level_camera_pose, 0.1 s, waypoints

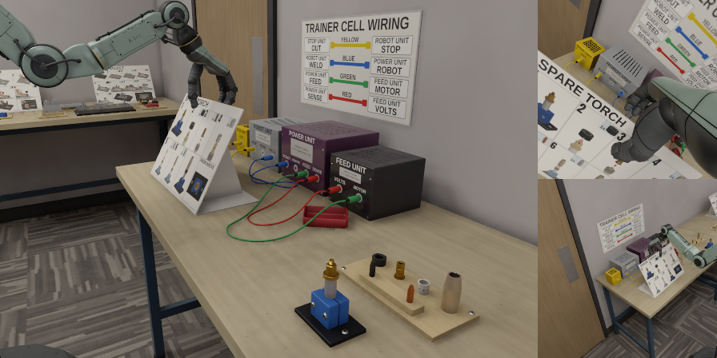R -182 173 1238, -9 99 -6, 82 11 56, 70, tips 19 11 148, 27 100 150, 5 101 150, -16 101 145. Base. Camera 430, 0 32 95, 100 1 0
R455543559491599494582511556070t500500500i500500500m500500500r500500500 B500500500

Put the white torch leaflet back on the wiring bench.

R456536561491599494582511556070 B499500499
